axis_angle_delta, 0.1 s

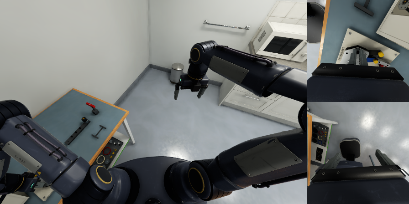R 394 -207 370, 0 0 -100, 0 -100 0, 110. L 110 595 55, 0 1 -100, 17 99 1, 8. Base. Camera 47 -5 774, 62 -5 -78, -8 -100 0

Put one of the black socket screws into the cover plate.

right position: 0.0 0.0 0.0
left position: 0.2 0.0 -0.1; rotation: 0.00 0.00 -1.00 28.5; gripper: 0.0
base: 0.0 0.0 0.0
